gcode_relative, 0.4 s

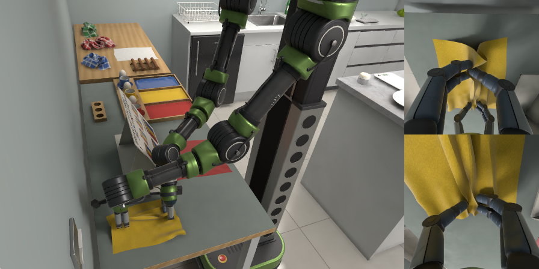R 466 178 816, 0 -1 -100, -11 -99 1, 15, tips 0 -16 144, 12 17 146, -12 16 145. L 629 187 852, 0 0 -100, -8 -100 0, 0, tips 0 4 141, 12 -7 144, -12 -8 145. Base. Camera 659 824 1685, -34 -73 -60, -93 36 8

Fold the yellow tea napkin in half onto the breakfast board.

T1 G91 G1 X-1.2 Y-7.1 Z1.0 A0.2 B-0.1 C-0.1 S50.1
T1 M100 (thumb) 0.0 -15.4 0.0
T1 M100 (index) 0.0 14.5 0.9
T1 M100 (middle) 0.0 14.2 0.9
T2 G91 G1 X-2.0 Y-0.4 Z6.0
